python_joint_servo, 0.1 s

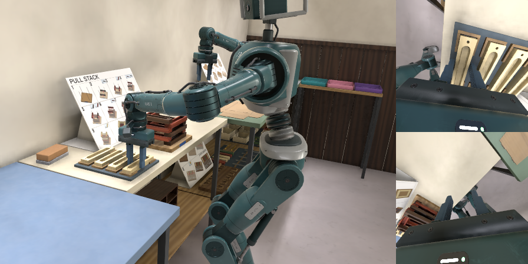R joints 114 86 -91 133 -73 105 -79, 292 -333 232, 1 -1 -100, -79 -62 0, 45. L joints 74 63 -89 105 80 -79 -62, 431 308 29, 0 0 -100, 96 -27 0, 35. Torso joints 364. Base. Camera 108 1356 493, 11 -95 -30, -99 -13 6
right.servo_j([1.985, 1.501, -1.588, 2.319, -1.282, 1.839, -1.380])
right.gripper.move(0.045)
left.servo_j([1.296, 1.098, -1.556, 1.836, 1.391, -1.381, -1.088])
left.gripper.move(0.035)
torso.move(0.364)
base.move(0.000, 0.000, 0.000)

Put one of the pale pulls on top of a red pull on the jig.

left.servo_j([1.294, 1.098, -1.557, 1.835, 1.390, -1.378, -1.088])
left.gripper.move(0.020)
